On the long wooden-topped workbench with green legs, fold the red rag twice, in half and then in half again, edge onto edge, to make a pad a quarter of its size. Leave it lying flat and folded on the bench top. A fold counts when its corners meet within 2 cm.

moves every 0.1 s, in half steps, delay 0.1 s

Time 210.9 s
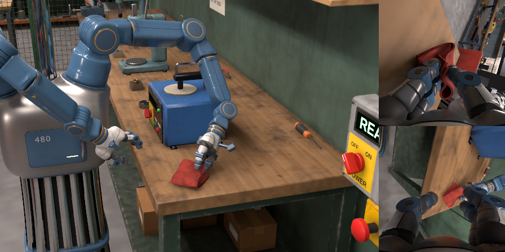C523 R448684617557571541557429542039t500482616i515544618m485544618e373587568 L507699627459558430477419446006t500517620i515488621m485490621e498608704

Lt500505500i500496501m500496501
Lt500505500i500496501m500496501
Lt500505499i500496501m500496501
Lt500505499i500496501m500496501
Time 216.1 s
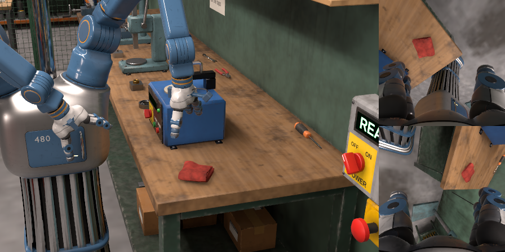C523 R422658592549583528572444541115t500429616i515571617m485571617e342559570 L494645597505599513461514409115t500572616i515430617m485430618e471536640

hold
hold
hold
hold
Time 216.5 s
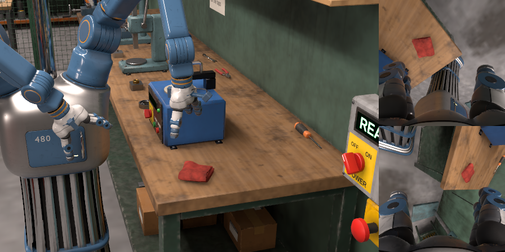C523 R423658592548583528572444542115t500429616i515571617m485571617e342559570 L495645597505599513461514409115t500572616i515430617m485430618e471536640

hold
hold
hold
hold
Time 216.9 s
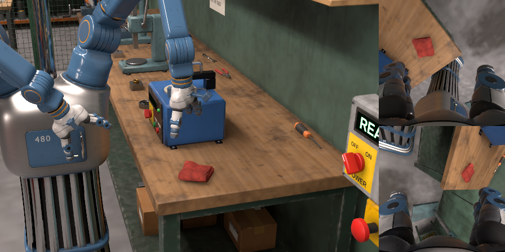C523 R423658592548583528572444542115t500429616i515571617m485571617e342559570 L495645597505599513461514409115t500572616i515430617m485430618e471536640

hold
hold
hold
hold
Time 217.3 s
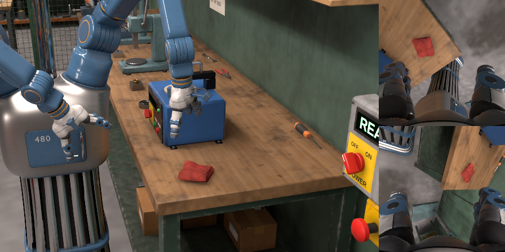C523 R423658592548583528572444542115t500429616i515571617m485571617e342559570 L495645597505599513461514409115t500572616i515430617m485430618e471536640

done
